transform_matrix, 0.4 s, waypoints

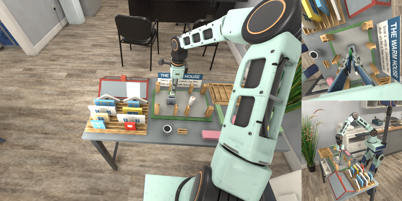R 564 55 134, 0 -1 -100, 100 1 0, 7. Base. Camera -4 141 730, 63 5 -78, 7 -100 0
matrix: -0.010 1.000 -0.004 0.564 1.000 0.010 -0.006 0.055 -0.006 -0.004 -1.000 0.134; gripper: 0.007
base: 0.000 0.000 0.000

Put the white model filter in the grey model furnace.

matrix: -0.011 1.000 0.005 0.565 1.000 0.011 -0.003 0.054 -0.003 0.005 -1.000 0.113; gripper: 0.000
